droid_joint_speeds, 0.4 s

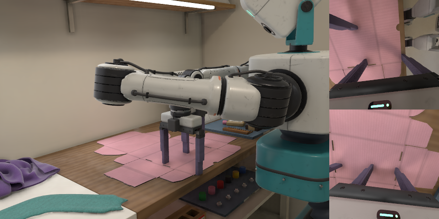R joints 90 21 -90 94 90 -90 73, 452 -53 15, 1 0 -100, 0 -100 0, 80. L joints 100 36 -100 119 94 -82 -8, 374 114 14, 2 0 -100, -100 1 -2, 128. Torso joints 306. Base. Camera -207 806 380, 67 -72 -20, -74 -67 -4

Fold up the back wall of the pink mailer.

[0.00, 0.00, 0.00, 0.00, 0.00, 0.00, 0.00, 0.37, 0.01, 0.00, 0.01, 0.00, 0.02, -0.01, 0.00, 0.00, 0.000, 0.000, 0.000, 0.000]
